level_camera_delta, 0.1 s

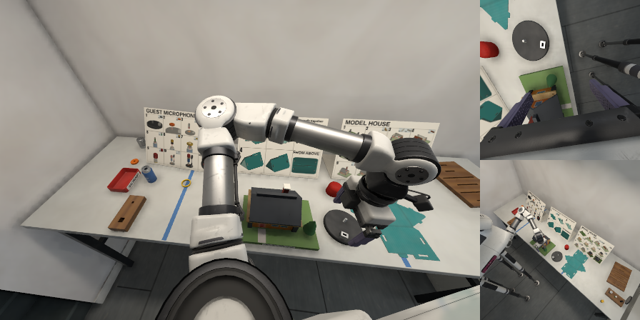R 288 420 198, -1 100 1, -10 1 -99, 110. Base. Camera 651, 0 70 71, 100 0 0

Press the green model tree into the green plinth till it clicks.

done
